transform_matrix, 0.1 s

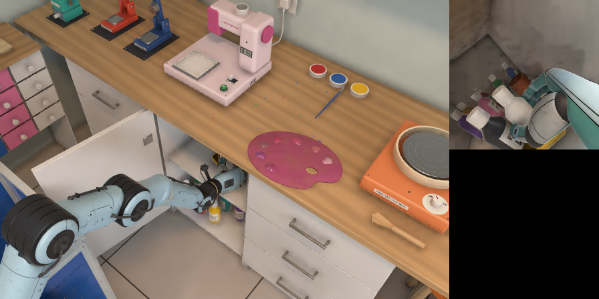R 160 903 83, -59 75 -29, 79 62 0, 44, tips 18 24 148, 25 86 149, 4 86 150, -15 83 145, -33 82 130. Camera 802 67 1365, -41 50 -76, 77 63 0
matrix: -0.181 0.786 -0.591 0.160 0.230 0.619 0.751 0.903 0.956 0.000 -0.292 0.083; gripper: 0.044; thumb: 0.018 0.024 0.148; index: 0.025 0.086 0.149; middle: 0.004 0.086 0.150; ring: -0.015 0.083 0.145; little: -0.033 0.082 0.130

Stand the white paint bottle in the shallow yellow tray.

matrix: -0.181 0.786 -0.591 0.161 0.231 0.618 0.751 0.901 0.956 0.000 -0.293 0.083; gripper: 0.043; thumb: 0.018 0.023 0.148
